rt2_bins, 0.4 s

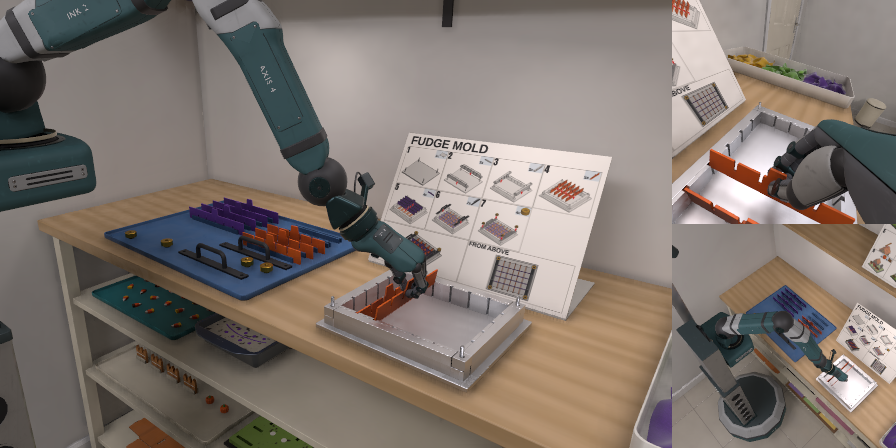R 436 -508 919, 45 7 -89, -1 -100 -9, 0, tips 15 40 124, 24 53 126, 7 53 126. Base. Camera -267 -925 1309, 73 60 -33, 63 -77 0

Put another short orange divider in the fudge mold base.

0 128 131 121 118 129 137 255 128 128 128 128 128 128 128 128 128 128 128 128
